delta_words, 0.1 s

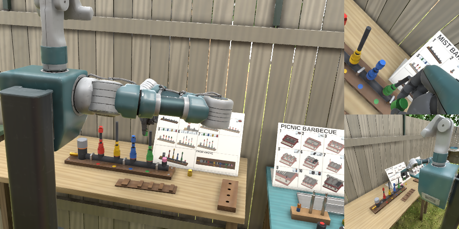R -89 511 1360, -1 100 -4, 4 4 100, 7, tips 16 32 124, 15 62 125, 7 45 62, -10 43 56, -22 42 50. Base. Camera 745, 2 30 95, 100 -5 0

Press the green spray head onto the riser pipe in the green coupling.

R right 8 up 10 away 32 cw 5 close 7t500513496i502486495m500500500r500500500l501499501 B500500500
